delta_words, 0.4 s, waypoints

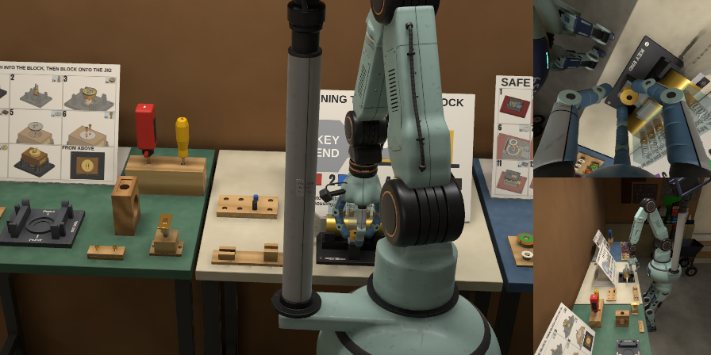R 207 1086 1522, -1 100 -9, 5 9 99, 35, tips 0 -25 147, 25 9 147, -21 12 146. Base. Camera 1163, 0 53 85, 100 -1 0

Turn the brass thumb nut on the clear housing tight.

R left 10 up 1 away 4 tipaway 0 close 1t500500500i493509499m500500500
